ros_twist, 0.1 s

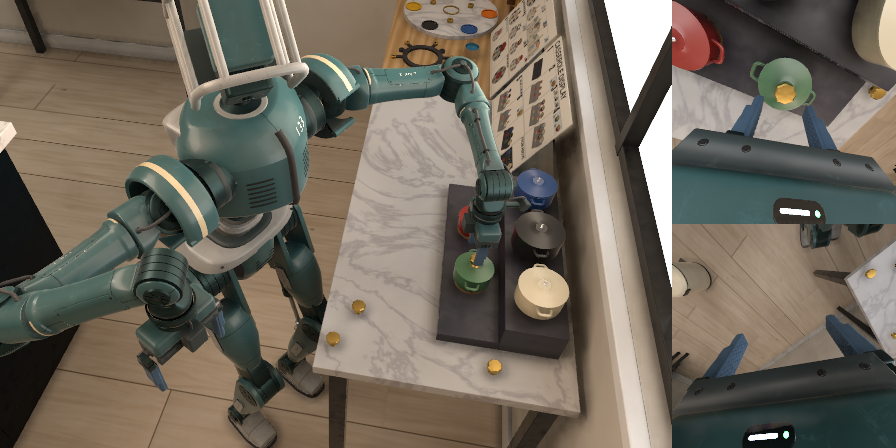R 275 -381 380, 0 0 -100, 0 100 0, 110. L 457 279 152, 0 0 -100, 65 -76 0, 56. Base. Camera 737 -598 1216, -41 52 -75, 78 63 1

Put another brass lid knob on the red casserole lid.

right_twist: {linear: {x: 0.000, y: 0.000, z: 0.000}, angular: {x: 0.00, y: 0.00, z: 0.00}}
right_gripper: {position: 0.110}
left_twist: {linear: {x: -0.052, y: -0.062, z: 0.001}, angular: {x: 0.00, y: 0.00, z: 0.70}}
left_gripper: {position: 0.056}
cmd_vel: {linear: {x: 0.000, y: 0.000}, angular: {z: 0.00}}
